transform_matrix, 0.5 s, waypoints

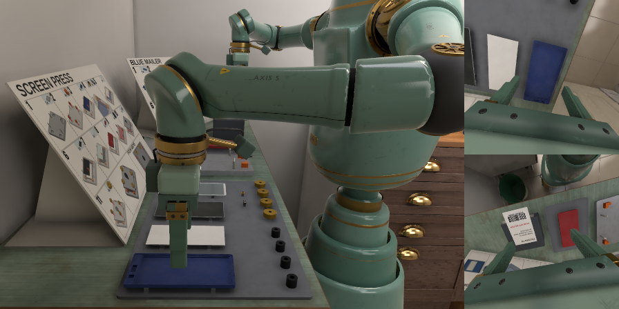R 340 -300 183, 0 0 -100, 0 100 0, 110. L 465 448 66, 0 -1 -100, 0 100 -1, 85. Base. Camera 429 877 334, -6 -95 -31, -100 5 5
right matrix: -1.000 0.000 -0.001 0.340 0.000 1.000 0.000 -0.300 0.001 0.000 -1.000 0.183; gripper: 0.110
left matrix: -1.000 -0.005 -0.002 0.465 -0.005 1.000 -0.009 0.448 0.002 -0.009 -1.000 0.066; gripper: 0.085
base: 0.000 0.000 0.000

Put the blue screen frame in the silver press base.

right matrix: -1.000 -0.001 -0.001 0.340 -0.001 1.000 0.000 -0.300 0.001 0.000 -1.000 0.183
left matrix: -1.000 -0.006 0.000 0.464 -0.006 1.000 -0.004 0.449 0.000 -0.004 -1.000 0.046
